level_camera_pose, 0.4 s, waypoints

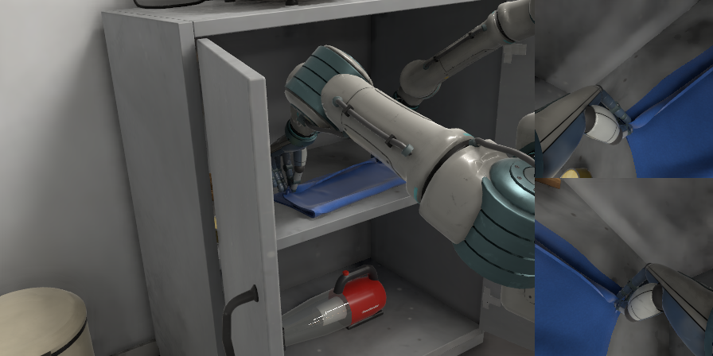R 242 453 1286, 0 100 -1, -61 0 80, 0, tips 19 44 122, 21 59 122, 4 51 125, -12 48 120, -28 51 106. L 21 452 1125, 0 100 0, 60 0 -80, 0, tips 15 -40 123, 20 -54 121, 2 -51 123, -13 -47 119, -27 -50 106. Camera 492, -2 36 93, 100 7 0
R561613571500600499439500580000t500500500i500500500m500500500r500500500l500500500 L505613531500600500560500420000t500500500i500500500m500500500r500500500l500500500

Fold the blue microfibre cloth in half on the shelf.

R560614572499600500439500580000t501529483i499487496m501488494 L505614532500600501560501420000t505467482i500519492m502510495
